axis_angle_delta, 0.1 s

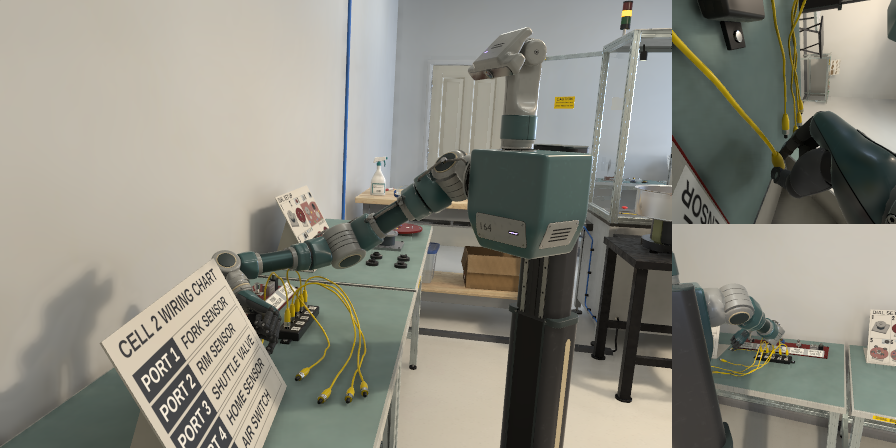R 553 -231 37, 38 59 -71, -84 54 0, 2, tips 15 35 124, 16 58 126, 6 45 62, -10 42 56, -22 42 51. Base. Camera 1014 788 535, -53 -83 -18, -85 53 3

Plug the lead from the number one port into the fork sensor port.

position: -0.1 -0.2 0.6; rotation: 0.82 0.58 -0.02 0.1; gripper: 0.0; thumb: 0.2 1.9 -0.7; index: 0.3 -1.8 -0.7; middle: 0.0 0.0 0.0; ring: 0.0 0.0 0.0; little: 0.1 -0.1 0.0
